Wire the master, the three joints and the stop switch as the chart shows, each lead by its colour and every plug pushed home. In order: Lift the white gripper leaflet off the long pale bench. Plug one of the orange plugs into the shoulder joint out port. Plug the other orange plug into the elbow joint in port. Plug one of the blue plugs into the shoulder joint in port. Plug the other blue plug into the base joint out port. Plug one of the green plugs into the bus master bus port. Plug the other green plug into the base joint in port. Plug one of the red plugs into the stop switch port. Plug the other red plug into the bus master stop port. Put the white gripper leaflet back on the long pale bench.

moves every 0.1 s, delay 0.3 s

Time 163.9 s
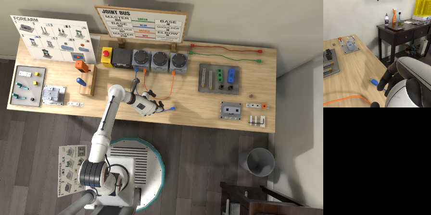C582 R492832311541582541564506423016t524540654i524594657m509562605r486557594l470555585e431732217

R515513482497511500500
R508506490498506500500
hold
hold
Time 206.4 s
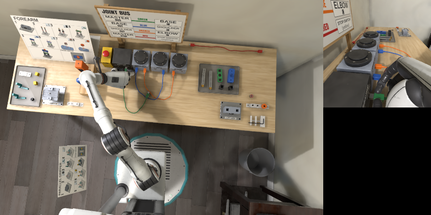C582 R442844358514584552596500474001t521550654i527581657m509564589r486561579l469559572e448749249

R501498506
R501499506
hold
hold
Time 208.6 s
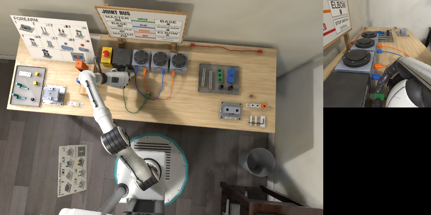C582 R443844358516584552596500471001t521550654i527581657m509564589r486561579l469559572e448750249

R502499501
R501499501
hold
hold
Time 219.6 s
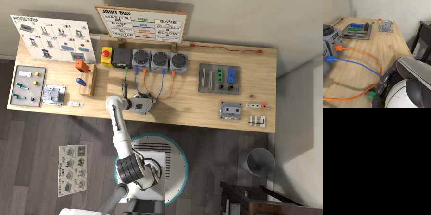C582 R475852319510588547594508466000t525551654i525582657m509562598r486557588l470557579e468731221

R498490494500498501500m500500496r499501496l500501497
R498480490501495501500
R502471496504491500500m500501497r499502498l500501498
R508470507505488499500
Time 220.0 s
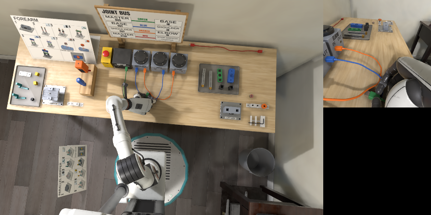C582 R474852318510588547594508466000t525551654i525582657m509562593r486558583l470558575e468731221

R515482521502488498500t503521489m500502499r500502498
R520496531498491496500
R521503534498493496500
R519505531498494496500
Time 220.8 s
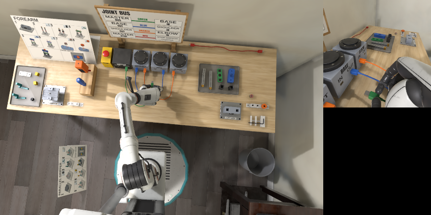C582 R484842333501588548600503492001t525551654i526582657m509564589r486560579l469559572e473730216

hold
hold
hold
hold
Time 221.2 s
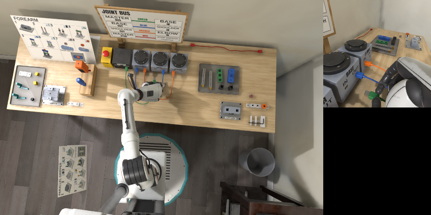C582 R486842337502588548600501495001t525551654i526582657m509564589r486560579l469559572e473731220

hold
R500500499
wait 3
R502501512500500501500
R504502523
R504503524499500501500
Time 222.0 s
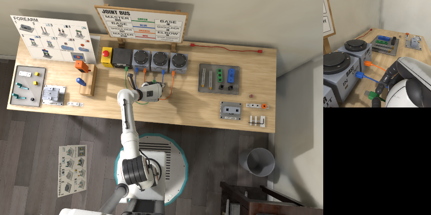C582 R486843337502588548600501495001t525551654i526582657m509564589r486560579l469559572e472731220

R502502518500499501500
R502500510
hold
R500499499
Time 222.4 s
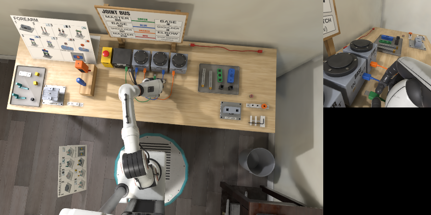C582 R487844344501588548600502495001t525551654i526582657m509564589r486560579l469559572e472733226

hold
R500499500500501500500
R500497503497503500500
R499496507495504501500
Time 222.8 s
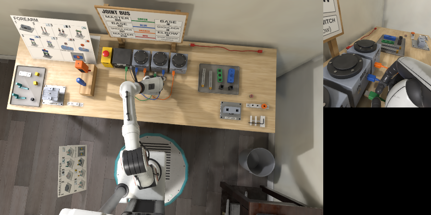C582 R487844347500588548600502495001t525551654i526582657m509564589r486560579l469559572e472733228

R498497507496502501500
R500499505
R501499504t503521490i505477485
R501499504
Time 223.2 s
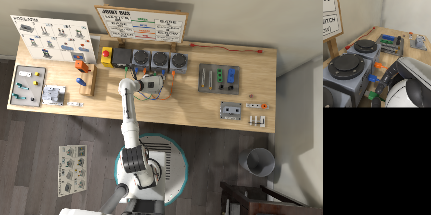C582 R487843349501590544600503492001t525551654i526582657m509564589r486560579l469559572e471734231

R501499503
R501499503
R501499502
R500499502
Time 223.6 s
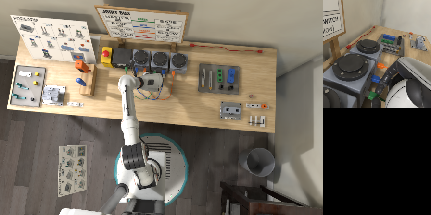C582 R487843351501590543600503491001t525551654i526582657m509564589r486560579l469559572e471735234

R500499502
hold
hold
R500499502500501500500
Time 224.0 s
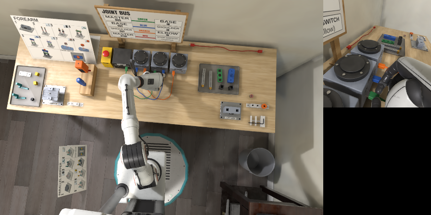C582 R487843352501590543600503491001t525551654i526582657m509564589r486560579l469559572e471736234

R500499503500502500500
R500499504500502500500
R500499503500502500500
R500499503
R501499503
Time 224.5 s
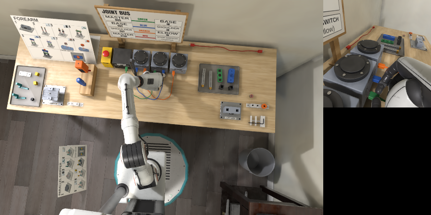C582 R487843353502590543599503490001t525551654i526582657m509564589r486560579l469559572e470736235

hold
R501499503
hold
hold
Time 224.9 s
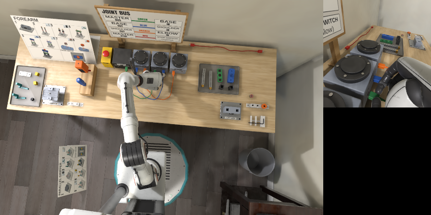C582 R487843353503590543599503487001t524551654i526582657m509564589r486560579l469559572e470737236

R501499501t503519492i505478486
R501499499t502513494i503484490
Rt501505498i501494497
Rt500499500i500501500
hold
Rt500498500i500502500
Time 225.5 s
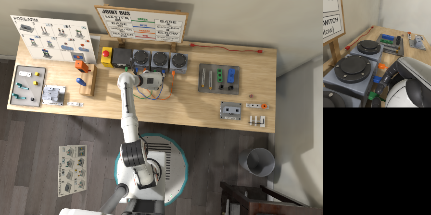C582 R487843353503590543599503488001t524550654i526582657m509564589r486560579l469559572e470736236

hold
R501499498
R501500495502498499500
R500501492504497499500i500502500
R499502490
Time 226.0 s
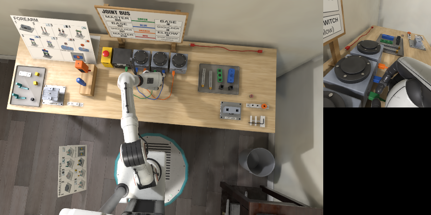C582 R487843353503590543599503488004t524548654i525583657m509564589r486560579l469559572e470736236

R499502490501499500500m500500501r500500501l500500501
R500501494t501501500m500499507r500496504l500499502
R501500498m500497510r500497509l501497507
Rm500498511r500499506l501498505
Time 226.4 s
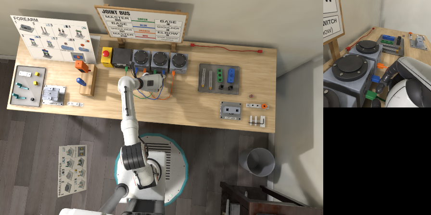C582 R487844351503589546600502490005t524548654i526585657m509564589r486560579l469559572e471735233

Rt500504501i500495500m499500510r500500510l501498509
hold
Rt500504501i501495500
Rt500504500i501494500
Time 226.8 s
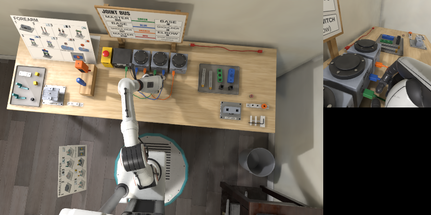C582 R487845349503589546600502491003t525549654i526585657m509561600r486557587l469556578e471735232

hold
Rt499499499i500494499
Rt500505497i500494497m500500499r500500499l501500499
Rt501510495i502490494m500499495r500500496l501501496
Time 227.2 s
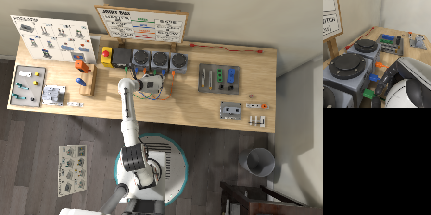C582 R487845349502589546600502491000t525553655i526580657m509562606r486557594l470555584e471735232

Ri501493495
Rt501505499i501496498m500500495r500500496l501501496
R500499501t501503499i501497499m500500495r500500496l500501497
R500499503r500500496l500501497
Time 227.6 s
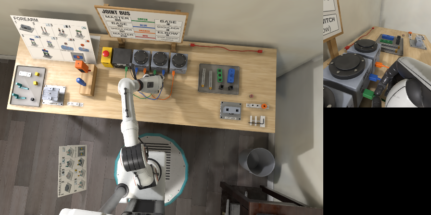C582 R487845349503589546600502491000t524555654i526576657m509562604r486557592l470556583e471735232

R500498505500501500500m500501497r500501497
R500497507r499502498
R500497508m500501500r499501500
R499498509500500500500i500496498m500500501l500499501
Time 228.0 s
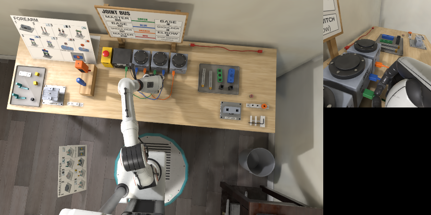C582 R487845349503589546600502491000t524555654i527576657m509561597r486557587l470557578e471735232

R500499507500501500500m500500502r500500501
R499498508r500500501l501499502
R499498508m500500502r500500501
Rt501503499r500500501
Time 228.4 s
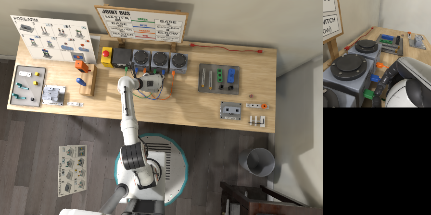C582 R487844351503589546599502489000t524555654i527576657m509562596r486558586l469557577e470736234

hold
R500498508
hold
R500498506
R500498503
R500499500t501502499i501497499m500500501r500500501l500500501
R500499498t501498500i500501500m500500503r500500503l500500502
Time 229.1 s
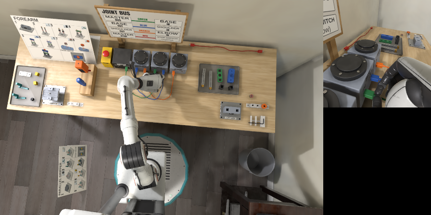C582 R487844351504589546599502488000t524556654i526577656m509562598r486558588l470556579e470736235

R500499497t500494501i499506500m500499505l501499503
Rt500493501i499507500m500499505r500500503l501499504
Ri499506500m500500503r500500503
Rm500501502l500500502
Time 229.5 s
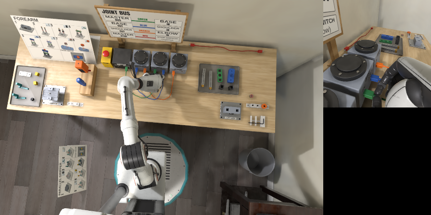C582 R487844351504589546599502488000t524555654i526578657m509562599r486558589l469556580e470735234

Rr500499502
hold
hold
R500488494
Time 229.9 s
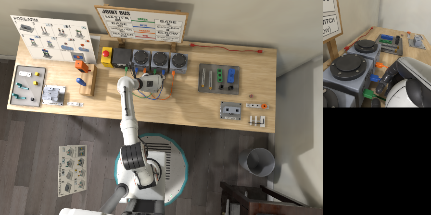C582 R487844350504589546599502489004t524548655i525585657m509562605r486558593l470555584e470735233

R501475489500500501500t500498500i500502500
R507464485498499503500t500492500i499508500
R515461485495497505500t499486502i498513500
R520461487494495506500t498484504i497516504
R523464488493495507500t495485512i497516514
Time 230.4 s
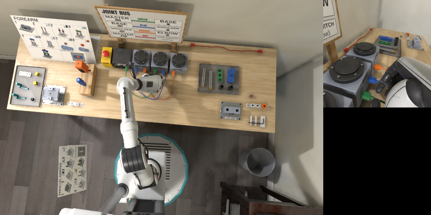C582 R487839348503589546599502489005t524548655i525586657m509562605r486557594l470555585e471733229

R526468491493495508500t498486518i499512519
R530472494494494507500t501486515i500516514
R534479497495493507500t501482508i500512506
R538484501495493507500t500482503i499518502
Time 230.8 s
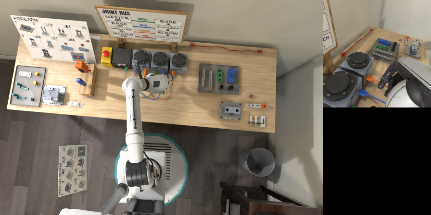C582 R494823342493592538599510494032t522530661i522605664m509562605r486557594l470555585e476730217

R542489504495493507500t500481501i499518501
R543492506496493507500t501482500i500518500
R545493506497492506500t500483498i501516498
R545494506499491505500t499489498
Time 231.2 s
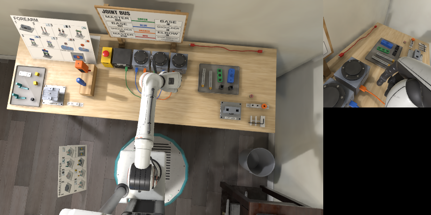C582 R508814341478593529597522503064t522508677i521624678m509562605r486557594l470555585e479729215

R545494506501490505500
R543494506502489505500
R540496509503488504500
R537500513504486503500
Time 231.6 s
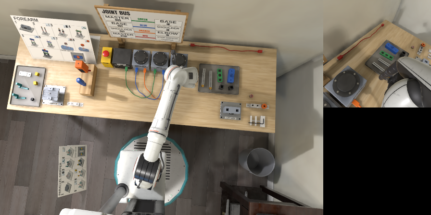C582 R526811344465591521594533514096t521486676i522646677m509562605r486557594l470555585e485732223

R532504517505484502500
R528508521507483502500
R523512526508482501500
R519515530508481500500
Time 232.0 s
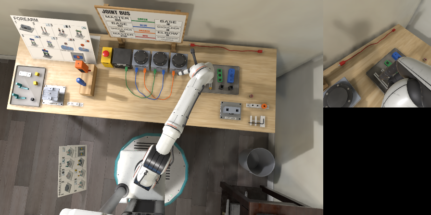C582 R542809347456588516587538530098t521484675i522646677m509562605r486557594l470555585e495736231

R515518533509480499500
R512521535511479499500
R507523533512480498500
R502526530513480498500
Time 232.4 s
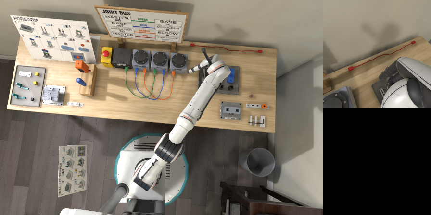C582 R553813357450586510574537556098t521484675i522646677m509562605r486557594l470555585e508746243

R496528525512481498500
R493530521511482498500
R490527517510485499500
R490524513509488499500
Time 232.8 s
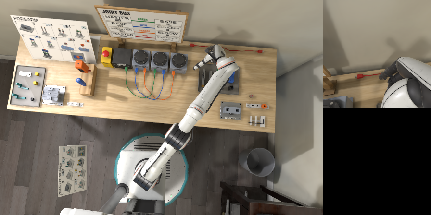C582 R558824373449586505549524584098t521484675i522646677m509562605r486557594l470555585e518760254

R491519509507490499500
R492514507505493500500
R494508504503497500500
R497502501502499500500
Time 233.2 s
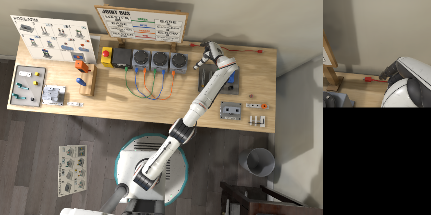C582 R556836381450587505527510596098t521484675i522646677m509562605r486557594l470555585e523771260

hold
hold
hold
hold
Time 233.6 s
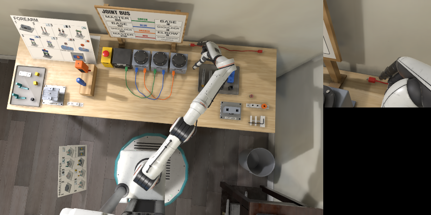C582 R554840383450587505520505598098t521484675i522646677m509562605r486557594l470555585e524774262

R498498499
R497498499
hold
hold
hold
